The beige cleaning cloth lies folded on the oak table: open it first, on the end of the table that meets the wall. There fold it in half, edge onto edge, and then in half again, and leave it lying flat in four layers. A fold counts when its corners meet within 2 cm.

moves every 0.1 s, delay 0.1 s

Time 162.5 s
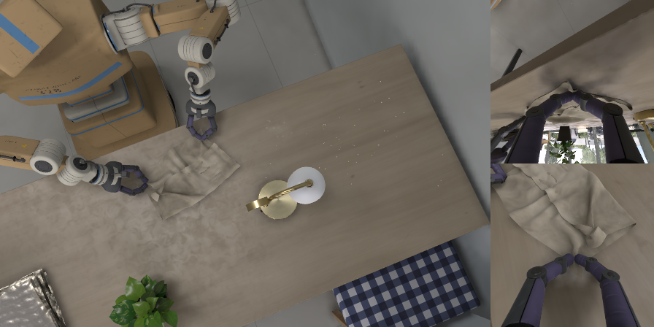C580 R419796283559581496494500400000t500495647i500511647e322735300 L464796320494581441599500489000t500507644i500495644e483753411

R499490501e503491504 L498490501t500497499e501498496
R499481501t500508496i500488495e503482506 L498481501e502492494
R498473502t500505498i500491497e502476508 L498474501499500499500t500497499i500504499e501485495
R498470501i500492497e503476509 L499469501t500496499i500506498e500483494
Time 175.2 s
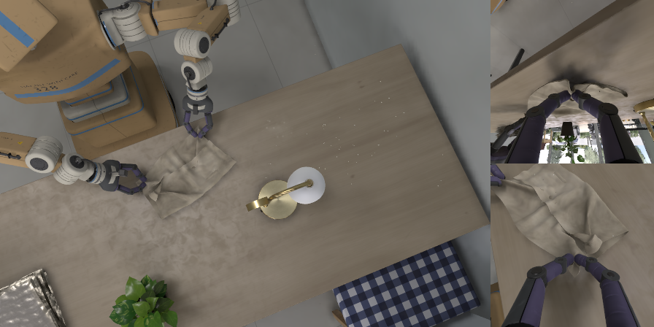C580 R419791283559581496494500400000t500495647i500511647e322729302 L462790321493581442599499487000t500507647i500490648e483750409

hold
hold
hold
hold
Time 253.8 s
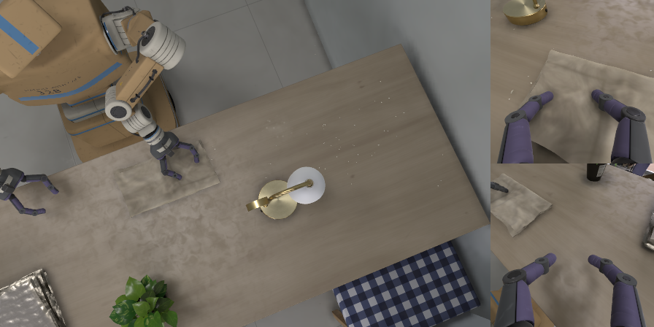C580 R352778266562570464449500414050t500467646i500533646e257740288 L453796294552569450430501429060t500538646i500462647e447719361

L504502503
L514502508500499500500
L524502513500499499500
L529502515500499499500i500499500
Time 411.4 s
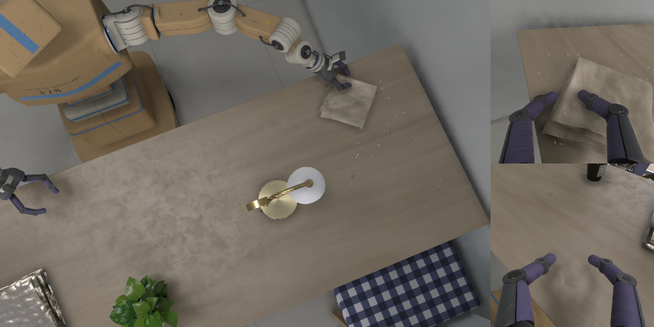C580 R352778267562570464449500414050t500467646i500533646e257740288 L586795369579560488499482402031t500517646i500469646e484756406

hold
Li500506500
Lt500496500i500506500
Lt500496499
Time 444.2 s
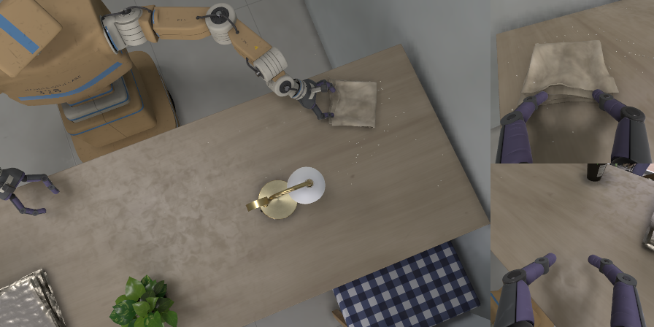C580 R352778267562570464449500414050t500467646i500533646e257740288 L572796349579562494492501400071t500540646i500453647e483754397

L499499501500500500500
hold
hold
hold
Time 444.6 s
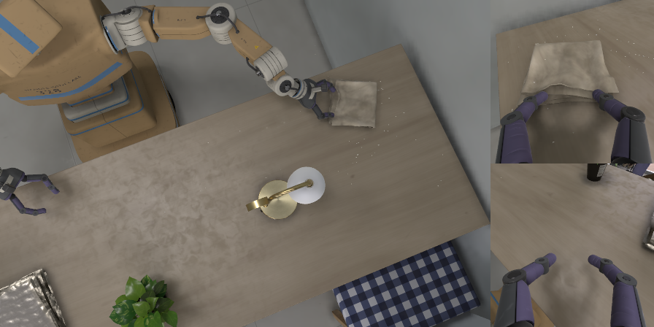C580 R352778267562570464449500414050t500467646i500533646e257740288 L572796349579562494491501400071t500540646i500453647e483754397

hold
hold
hold
hold
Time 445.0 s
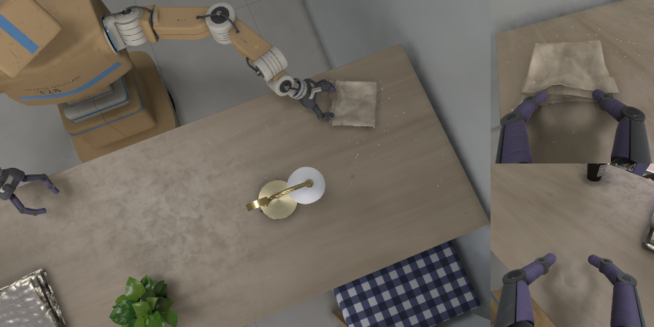C580 R352778267562570464449500414050t500467646i500533646e257740288 L572796349579562494491501400071t500540646i500453647e483754397

hold
hold
hold
hold
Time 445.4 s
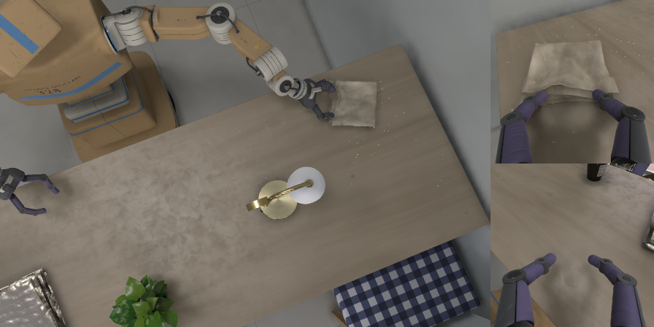C580 R352778267562570464449500414050t500467646i500533646e257740288 L572796349579562494491501400071t500540646i500453647e483754397

hold
hold
hold
hold
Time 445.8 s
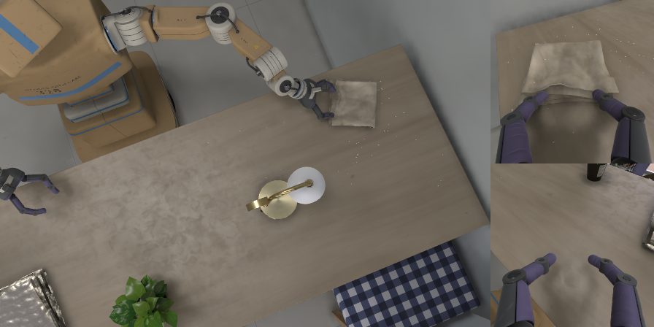C580 R352778267562570464449500414050t500467646i500533646e257740288 L572796349579562494491501400071t500540646i500453647e483754397

hold
hold
hold
hold
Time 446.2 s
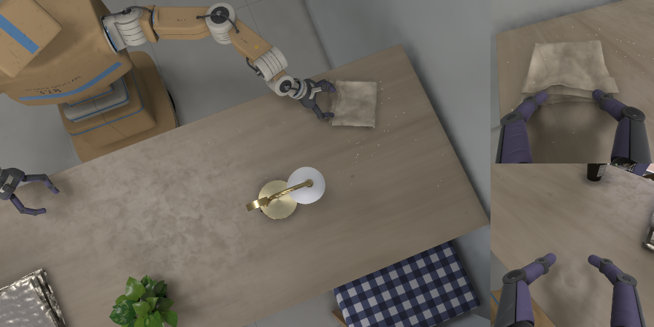C580 R352778267562570464449500414050t500467646i500533646e257740288 L572796349579562494491501400071t500540646i500453647e483754397

hold
hold
hold
hold
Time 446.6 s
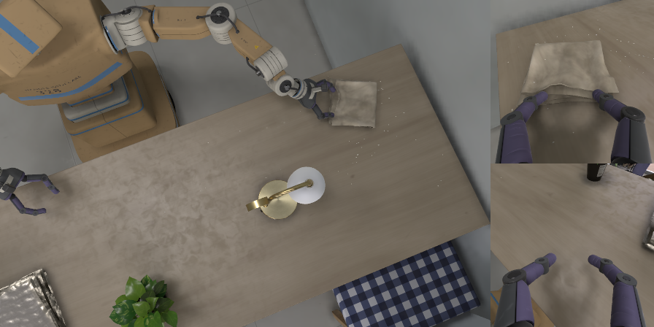C580 R352778267562570464449500414050t500467646i500533646e257740288 L572796349579562494491501400071t500540646i500453647e483754397

hold
hold
hold
hold
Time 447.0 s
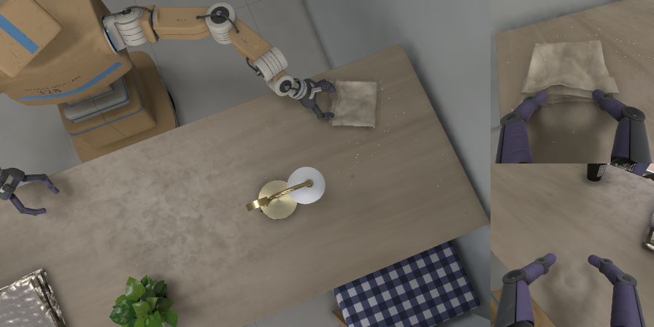C580 R352778267562570464449500414050t500467646i500533646e257740288 L572796349579562494491501400071t500540646i500453647e483754397

hold
hold
hold
hold
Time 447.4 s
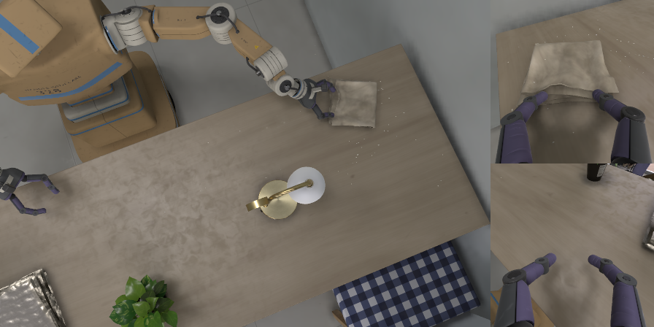C580 R352778267562570464449500414050t500467646i500533646e257740288 L572796349579562494491501400071t500540646i500453647e483754397

hold
L501499502
L504499504
L507499505
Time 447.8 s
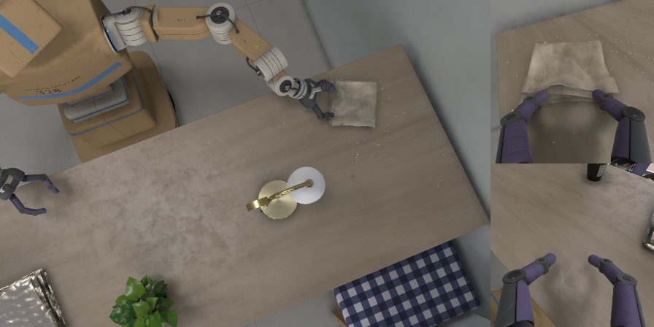C580 R352778267562570464449500414050t500467646i500533646e257740288 L573796350579562494491501400071t500540646i500453647e483754397

L507499505
L507499505
L507499505
L507499505
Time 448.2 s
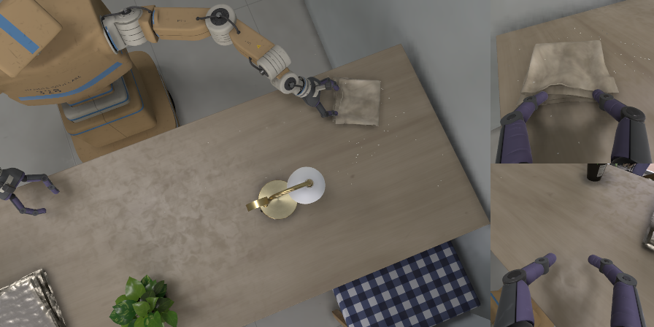C580 R352778267562570464449500414050t500467646i500533646e257740288 L576796351578562494491501400071t500540646i500453647e483754395

L507499505
L507499506
L507499506
hold
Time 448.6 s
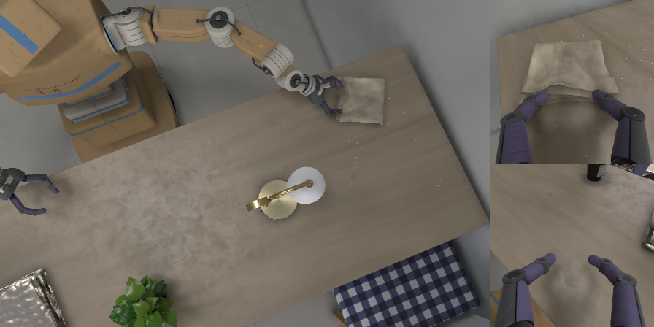C580 R352778267562570464449500414050t500467646i500533646e257740288 L579796353578562494491501400071t500540646i500453647e483754393

L501499502
hold
hold
hold
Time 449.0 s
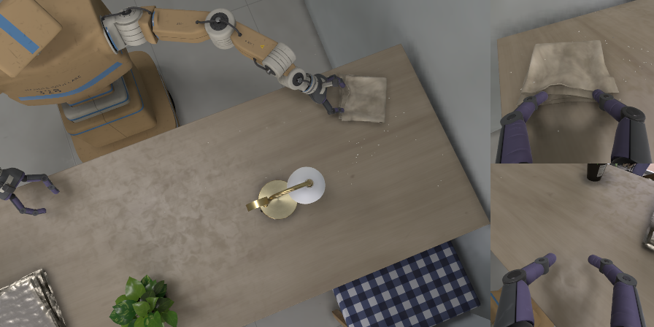C580 R352778267562570464449500414050t500467646i500533646e257740288 L580796354579562494491501400071t500540646i500453647e483754393

hold
hold
hold
hold
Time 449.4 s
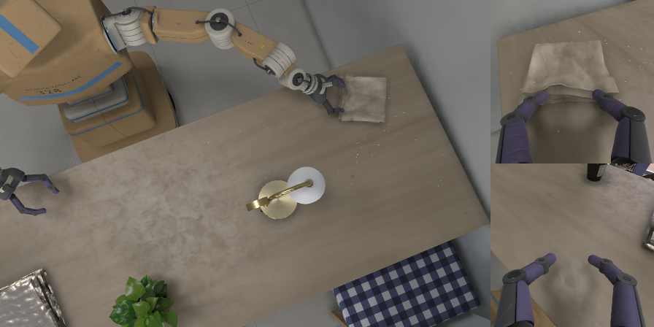C580 R352778267562570464449500414050t500467646i500533646e257740288 L580796354579562494491501400071t500540646i500453647e483754393

hold
hold
hold
L498495501
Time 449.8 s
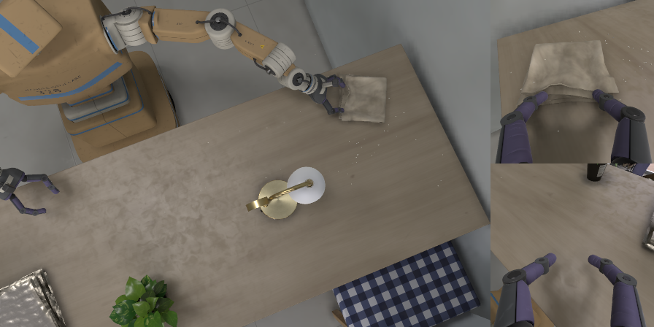C580 R352778267562570464449500414050t500467646i500533646e257740288 L580796354579562494491501400071t500540646i500453647e483754393

L497493501
L491490502
L485488503
L479487504
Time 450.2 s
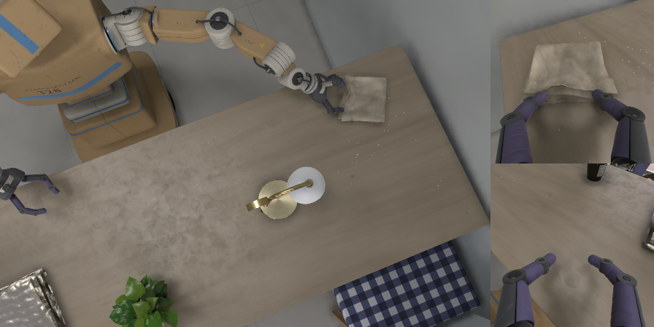C580 R352778267562570464449500414050t500467646i500533646e257740288 L577793354579562494491501400070t500540646i500453647e483753396

L478488503
L485492502
hold
hold
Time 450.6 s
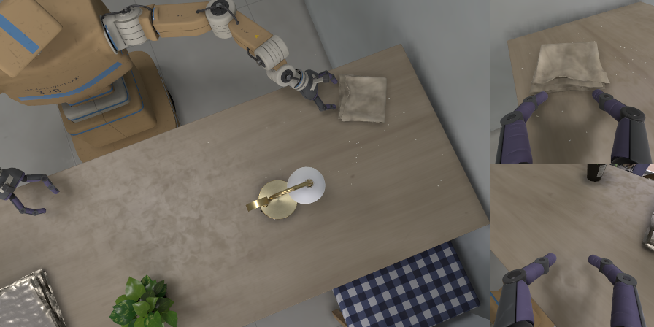C580 R352778267562570464449500414050t500467646i500533646e257740288 L572790355579561494491501400070t500540646i500453647e483752401

hold
hold
L498497501
L498496501
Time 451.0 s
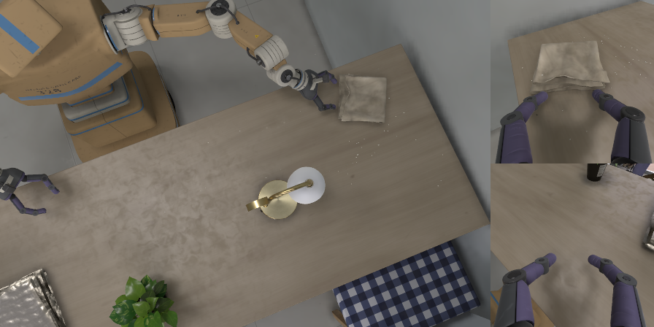C580 R352778267562570464449500414050t500467646i500533646e257740288 L572790355579562494492501400070t500540646i500453647e483752401

hold
hold
hold
L497498487t500516500i500492500
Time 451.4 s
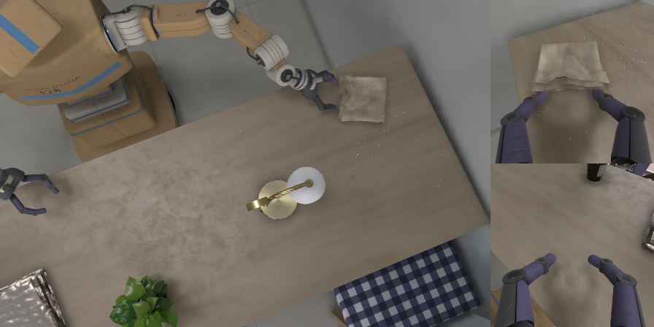C580 R352778267562570464449500414050t500467646i500533646e257740288 L572790355579562494492501400070t500540646i500453647e483752401

L496497473t500528500i500480500
L495496466t500529500i500477500
L495496467t500517500i500482499
L495496468t500507500
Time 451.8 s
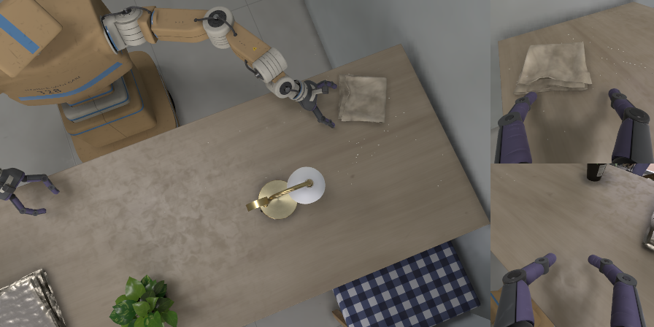C580 R352778267562570464449500414050t500467646i500533646e257740288 L571789341578562494492501400126t500572647i500428647e481750388

L495496469t500504499
L496496480t500502499
hold
hold
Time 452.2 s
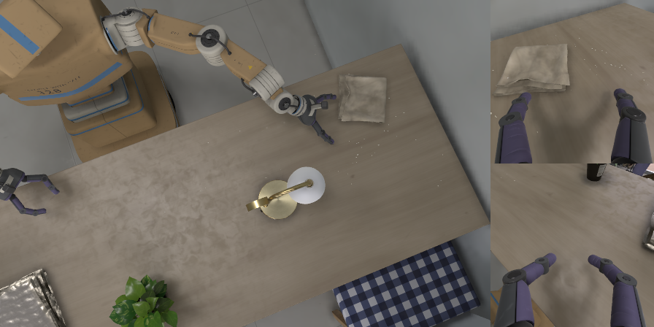C580 R352778267562570464449500414050t500467646i500533646e257740288 L570789334578562494492501400126t500575646i500426646e477749377

hold
hold
hold
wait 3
L482489499500503503500
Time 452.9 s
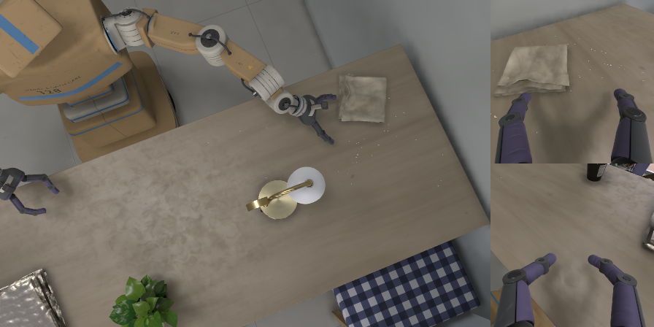C580 R352778267562570464449500414050t500467646i500533646e257740288 L570789334579562494492501400126t500575646i500426646e478749377

L466480496500506507500
L460475496501507508500
L460476496501507509500
L460478496502507509500
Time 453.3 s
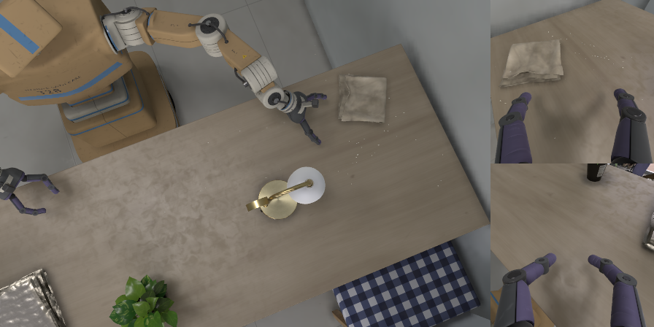C580 R352778267562570464449500414050t500467646i500533646e257740288 L556780331571569487482501402126t500575646i500426646e477743383

L459477494502507509500e487474497
L459477494502507509500e482465498
L461477496501506509500e480465499
L475486500501503506500e486479498
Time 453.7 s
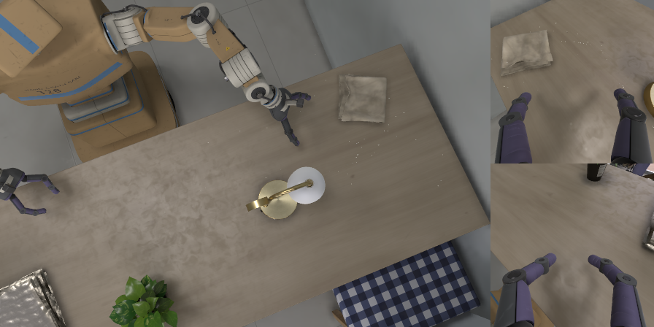C580 R352778267562570464449500414050t500467646i500533646e257740288 L540772328561577482472500404126t500575646i500426646e472730385

hold
hold
L499499501
L498498501
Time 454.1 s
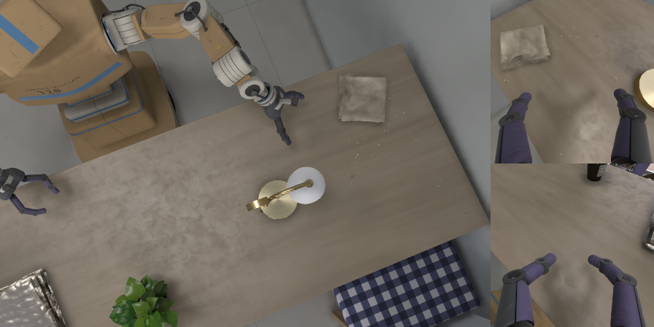C580 R352778267562570464449500414050t500467646i500533646e257740288 L538771329559578482472500404126t500575646i500426646e470728385

hold
hold
hold
hold
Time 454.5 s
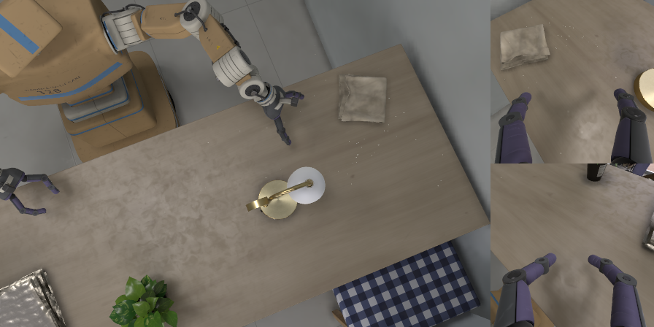C580 R352778267562570464449500414050t500467646i500533646e257740288 L537771329559579482472500404126t500575646i500426646e470728385

hold
hold
